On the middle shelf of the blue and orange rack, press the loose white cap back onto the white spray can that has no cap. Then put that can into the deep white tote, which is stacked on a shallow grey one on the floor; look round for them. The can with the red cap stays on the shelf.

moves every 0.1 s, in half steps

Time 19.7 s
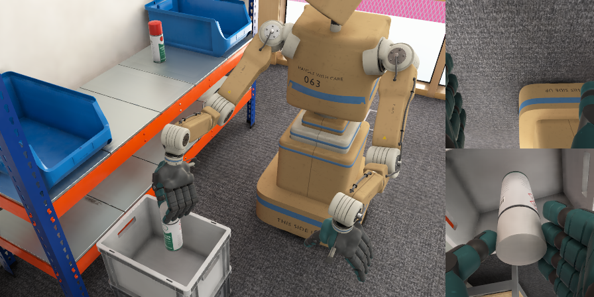C538 R448758493485596477570494429053t500460679i543539683m514539683r486539683l457538683e492714582 L586778458510598519413499550156t500597680i543407683m514407683r486407683l457407683e629724511

hold
R502498502500500502500
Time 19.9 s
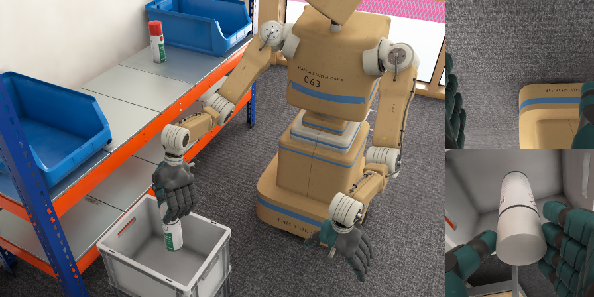C538 R448758493485596477570494429053t500460679i543539683m514539683r486539683l457538683e492714582 L586778458510598519413499550156t500597680i543407683m514407683r486407683l457407683e629724511

R502512502
R502530502
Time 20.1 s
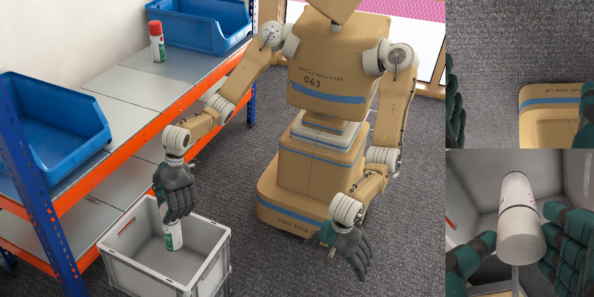C538 R448759493484596477570494429053t500460679i543539683m514539683r486539683l457538683e492715582 L586778458510598519413499550156t500597680i543407683m514407683r486407683l457407683e629724511

R502554502
R502572502
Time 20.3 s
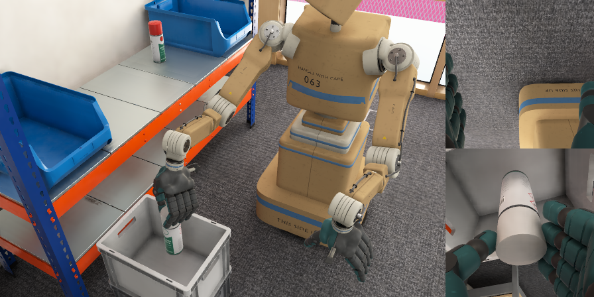C538 R448763492484596477570494429053t500460679i543539683m514539683r486539683l457538683e493716582 L586778458510598519413499550156t500597680i543407683m514407683r486407683l457407683e629724511

R501586504
R501592504
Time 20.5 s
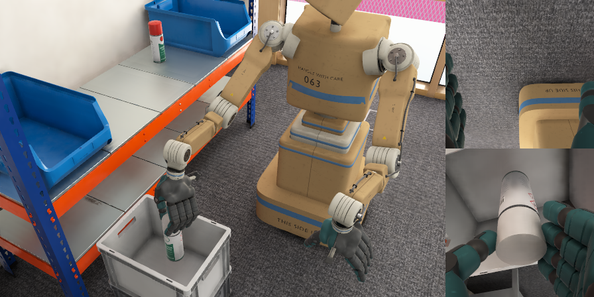C538 R448776492485596477570494429053t500460679i543539683m514539683r486539683l457538683e495718582 L586778458510598519413499550156t500597680i543407683m514407683r486407683l457407683e629724511

R502588502498498502500
R504580503
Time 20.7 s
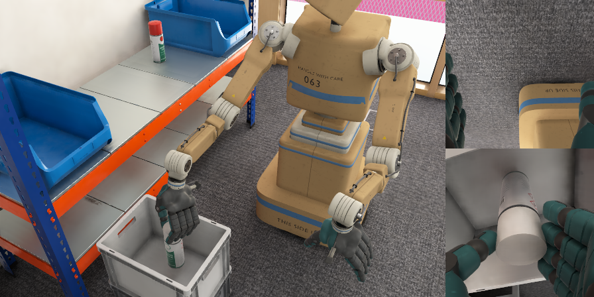C538 R448786492485596477571494429053t500460679i543539683m514539683r486539683l457538683e497719582 L586778458510598519413499550156t500597680i543407683m514407683r486407683l457407683e629724511

R503560505
R501540504
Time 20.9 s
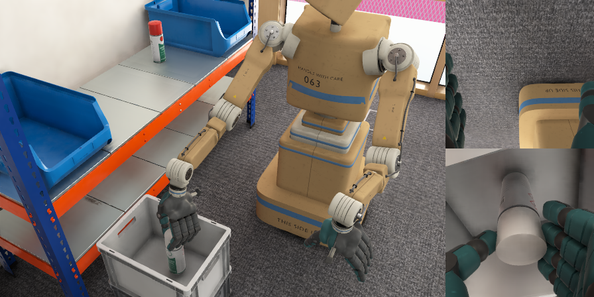C538 R448795493485596477571494430053t500460679i543539683m514539683r486539683l457538683e498720581 L586778458510598519413499550156t500597680i543407683m514407683r486407683l457407683e629724511

R502526502
R504518503
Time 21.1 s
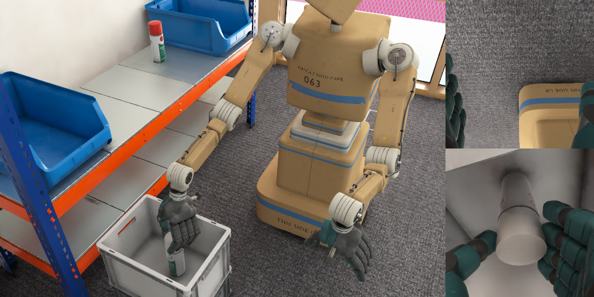C538 R448798492484596477571494430053t500460679i543539683m514539683r486539683l457538683e499719580 L586778458510598519413499550156t500597680i543407683m514407683r486407683l457407683e629724511

R503512505
R505512507
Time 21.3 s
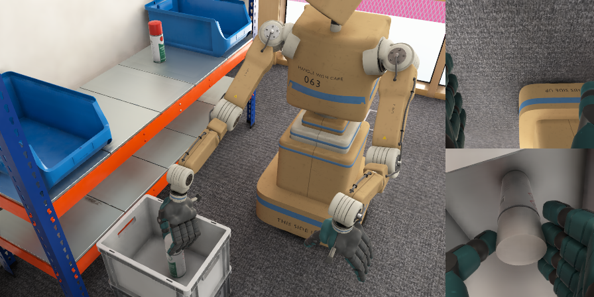C538 R447799492484596476571494430053t500460679i543539683m514539683r486539683l457538683e499719579 L586778458510598519413499550156t500597680i543407683m514407683r486407683l457407683e629724511

R505512507
hold
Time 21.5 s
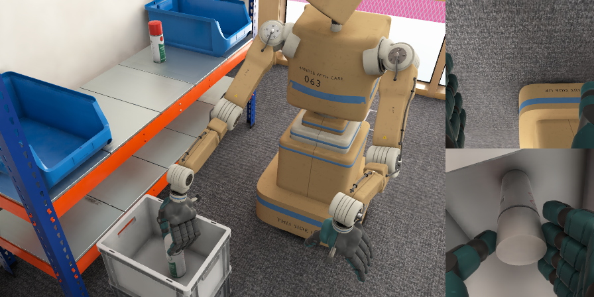C538 R447800492484596476571494430053t500460679i543538683m514539683r486539683l457538683e499718579 L586778458510598519413499549156t500597680i543407683m514407683r486407683l457407683e629724511

hold
hold
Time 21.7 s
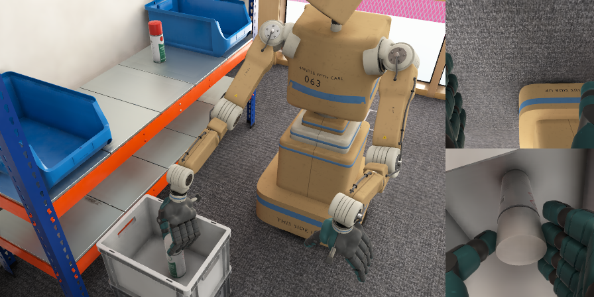C538 R447800492484596476571494430053t500460679i543538683m514539683r486538683l457538683e499718579 L586778458510598520413499550156t500597680i543407683m514407683r486407683l457407683e629724511

R507506507t500521495i500490498m500491498r500491498l500491498
R507500507t500507499i500497500m500497500r500497500l500497500
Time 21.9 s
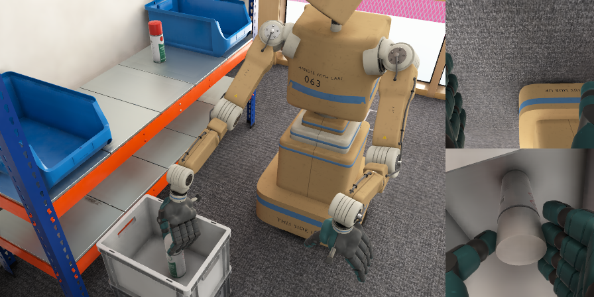C538 R447800492484596476571494430053t500460679i543539683m514539683r486539683l457539683e499718579 L586778458510597520413499550156t500597680i543407683m514407683r486407683l457407683e629724511

R505498507t500499500i500501500m500501500r500501500l500501500
Rt500499500i500501500m500501500r500501500l500501500
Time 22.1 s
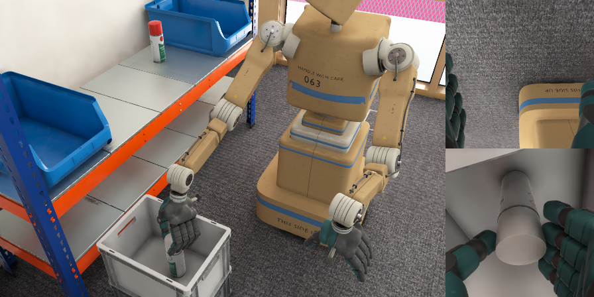C538 R447799492484596476571494430056t500458679i543540683m514540683r486540683l457540683e499719579 L586778458510598520413499550156t500597680i543407683m514407683r486407683l457407683e629724511

Rt500499500i500502500m500502500r500502500l500502500
Rt500498500i500502500m500503500r500502500l500502500
Rt500495500i500506500m500506500r500506500l500506500
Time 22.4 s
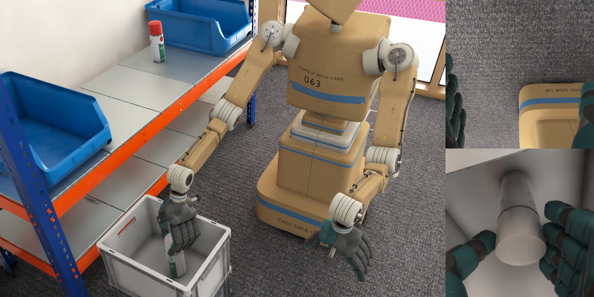C538 R447800492484596476571494430059t500457679i543541683m514541683r486541683l457541683e499719579 L586778458510598519413499550156t500597680i543407683m514407683r486407683l457407683e629724511

Rt500491501i500507500m500509500r500509500l500507500
Rt500490501m500506500r500507500
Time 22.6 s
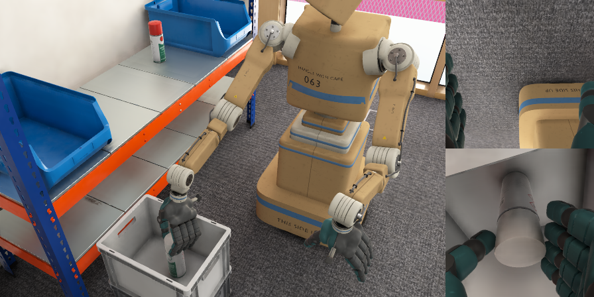C538 R448800493484596476571494430065t500454679i543545683m514545683r486545683l457545683e499719579 L586778458510598519413499550156t500597680i543407683m514407683r486407683l457407683e629724511

Rt500494501r500504500
Rr500501500
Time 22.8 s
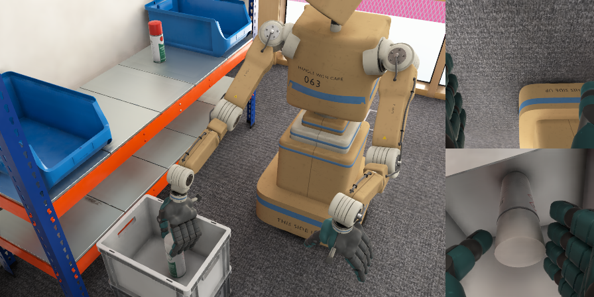C538 R448800492484596476571494430073t500449680i543548683m514548683r486548683l457548683e499719579 L586778458510598519413499550156t500597680i543407683m514407683r486407683l457407683e629724511

R504492503t500498500i500503500m500503500r500503500l500503500
R502480502t500492500i500508500m500508500r500508500l500508500
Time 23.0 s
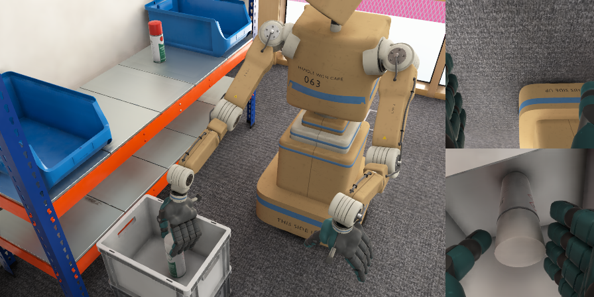C538 R448800492484596476571494430074t500448680i543548683m514548683r486548683l457548683e499719580 L586778458510598519413499550156t500597680i543407683m514407683r486407683l457407683e629724511

R502464502t500487500i500513500m500513500r500513500l500513500
R502444502 L502496502
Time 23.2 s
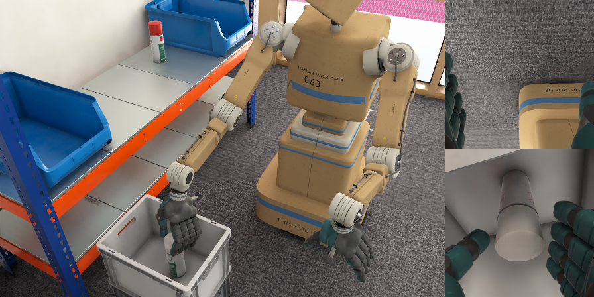C538 R448797492484596476571494430084t500444680i543554683m514554683r486554683l457554683e499720581 L586778458510598520413499550156t500597680i543407683m514407683r486407683l457407683e629724511

R502428502
R502420502
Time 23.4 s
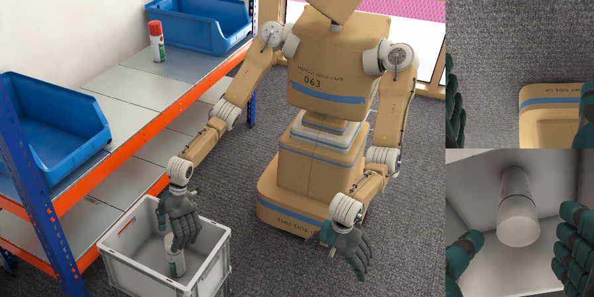C538 R448789492484596476571494430096t500438680i543560683m514560683r486560683l457560683e498721582 L586778458510598520413499550156t500597680i543407683m514407683r486407683l457407683e629724511

R502418502
R500420500
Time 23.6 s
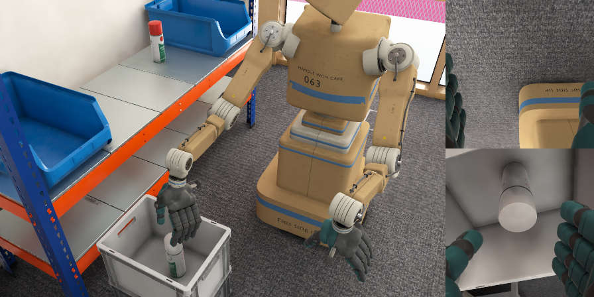C538 R448783493484596476571494430098t500437680i543560683m514560683r486560683l457560683e496720584 L586778458510598520413499550156t500597680i543407683m514407683r486407683l457407683e629724511

R500424500
R500440502
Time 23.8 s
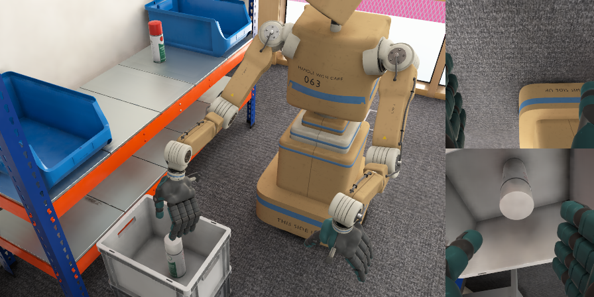C538 R448774492484596476571494430099t500436680i543561683m514561683r486561683l457561683e495719583 L586778458511597520413499550156t500597680i543407683m514407683r486407683l457407683e629724511

R502458502
R502478500
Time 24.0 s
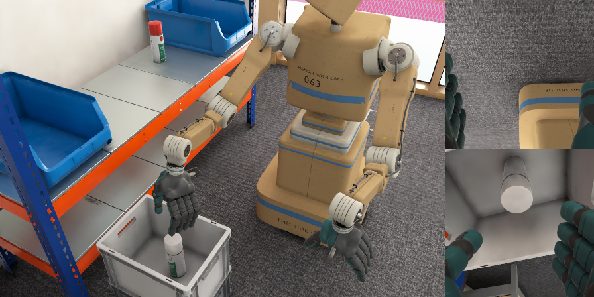C538 R448768493484596476571494430099t500436680i543561683m514561683r486561683l457561683e494718583 L586778458511598520413499550156t500597680i543407683m514407683r486407683l457407683e629724511

hold
hold
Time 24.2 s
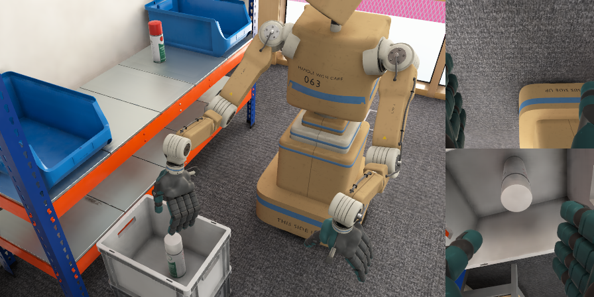C538 R448768493484596476571494430099t500436680i543561683m514561683r486561683l457561683e494717583 L586778458510598519413499550156t500597680i543407683m514407683r486407683l457407683e629724511

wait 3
R500498502
R498498502
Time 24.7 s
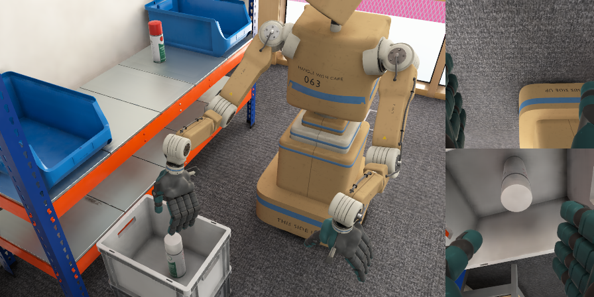C538 R448768493484596476571494430099t500436680i543561683m514561683r486561683l457561683e494717583 L586778458510598519413499550156t500597680i543407683m514407683r486407683l457407683e629724511

hold
hold
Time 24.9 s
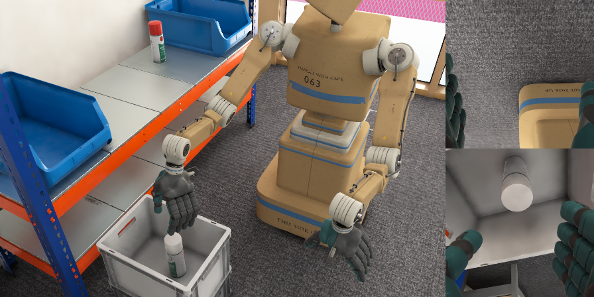C538 R447768492484596476571494430099t500436680i543561683m514561683r486561683l457561683e494717583 L586778458510598519413499550156t500597680i543407683m514407683r486407683l457407683e629724511

hold
hold
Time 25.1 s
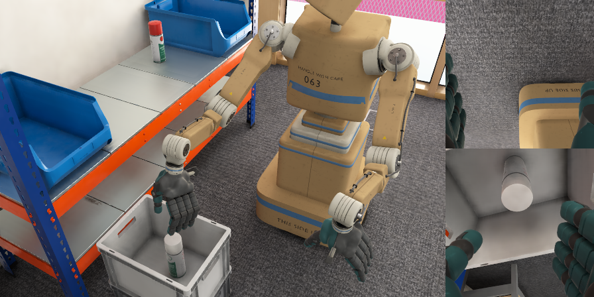C538 R447768492484596476571494430099t500436680i543561683m514561683r486561683l457561683e494717583 L586778458510598519413499550156t500597680i543407683m514407683r486407683l457407683e629724511

hold
hold
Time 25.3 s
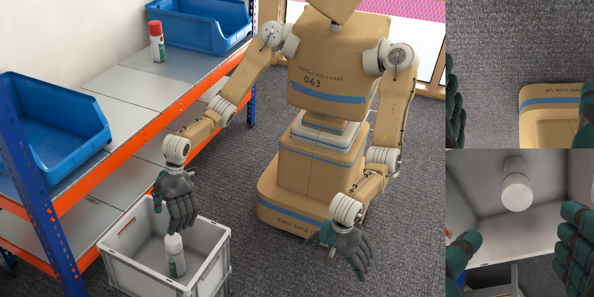C538 R447768493484596476571494430099t500436680i543561683m514561683r486561683l457561683e494717583 L586778458510598519413499550156t500597680i543407683m514407683r486407683l457407683e629724511

hold
hold
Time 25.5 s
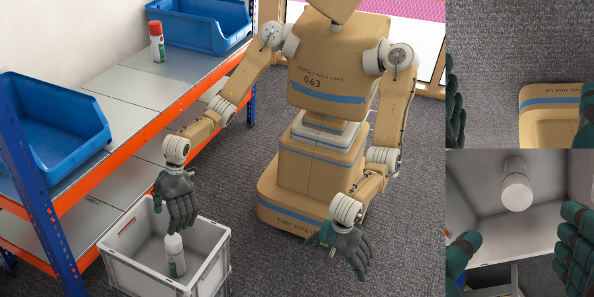C538 R447768493484596476571494430099t500436680i543561683m514561683r486561683l457561683e494717583 L586778458510598519413499550156t500597680i543407683m514407683r486407683l457407683e629724511

done
